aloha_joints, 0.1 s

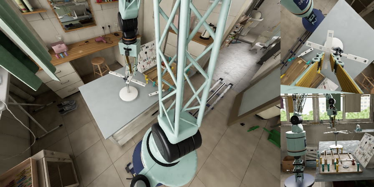R joints 17 18 128 -1 33 -139, 551 -166 1150, 0 -2 -100, 84 54 -1, 25. Torso joints 221. Base. Camera 38 164 1643, 48 -38 -79, -62 -78 0
[0.300, 0.315, 2.234, -0.026, 0.583, -2.423, 0.14, 0.221, 0.000, 0.000, 0.000]

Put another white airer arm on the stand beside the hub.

[0.227, 0.291, 2.250, 0.027, 0.618, -2.638, 0.00, 0.221, 0.000, 0.000, 0.000]
